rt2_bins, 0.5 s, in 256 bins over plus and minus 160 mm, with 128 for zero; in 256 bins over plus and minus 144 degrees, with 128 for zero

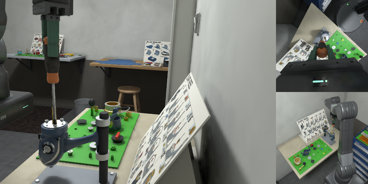R 484 -292 328, -3 -2 -100, -68 73 0, 31. Base. Camera 747 -768 373, -13 96 -25, 99 15 5

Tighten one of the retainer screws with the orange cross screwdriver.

0 127 130 132 128 128 90 254 128 128 128
